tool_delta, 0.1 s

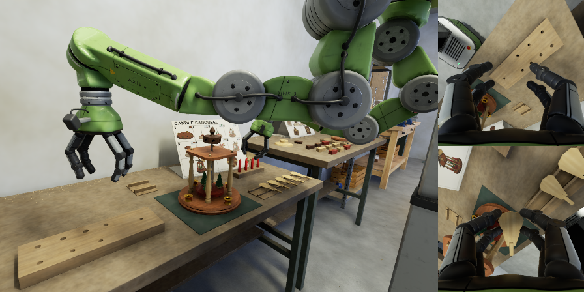R 148 230 896, -31 95 8, 92 32 -22, 29, tips 19 -23 146, 18 23 146, -18 24 146, -18 -24 146. L -256 180 472, 1 100 0, -100 1 9, 63, tips 19 39 146, 18 -39 147, -18 -39 147, -18 38 146. Base. Camera 1160, 1 22 97, 100 -5 0

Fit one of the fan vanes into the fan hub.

R497473469510511528485t500506498i500492498m500489497r500511497 L500500500500500500499t500500500i500500500m500500500r500500500 B500500500
